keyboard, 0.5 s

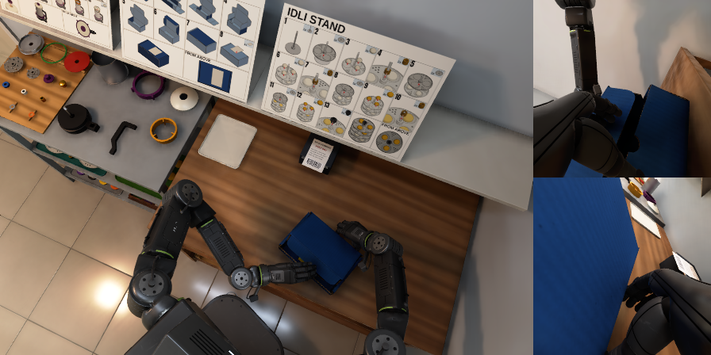R 267 1260 266, 0 100 -1, -67 1 74, 65, tips 12 -2 104, 17 75 105, 4 75 105, -11 77 102, -23 77 91. L 108 1241 161, 64 67 36, -76 60 24, 81, tips 13 10 103, 18 -89 104, 3 -90 105, -11 -91 102, -23 -88 86. Base. Camera 2122, 0 93 36, 100 0 0

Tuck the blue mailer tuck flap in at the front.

R> x6 thumb 0 4 -1 L> a8 f13 s7 k4 j7 ring 0 2 1
